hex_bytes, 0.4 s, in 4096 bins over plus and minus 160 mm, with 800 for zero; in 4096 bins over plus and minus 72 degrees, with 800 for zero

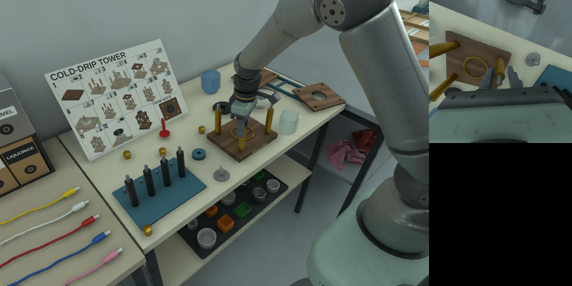R 92 576 717, 0 100 0, -41 0 -91, 31. Base. Camera 690, 0 66 75, 100 -1 0

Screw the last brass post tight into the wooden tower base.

8038018087FF7FF633B77800800800
